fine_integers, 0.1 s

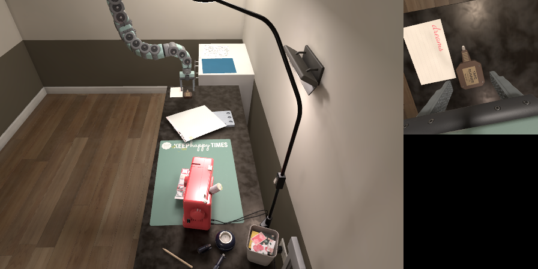R 569 -70 48, 0 0 -100, 100 7 0, 82. Base. Camera 685 -1896 1148, 0 76 -65, 100 0 0
56945,-7032,4788,-21390,-22990,-5,8206,0,0,0

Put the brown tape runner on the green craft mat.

56945,-6832,3388,-21395,-22983,-7,8206,0,-2,0
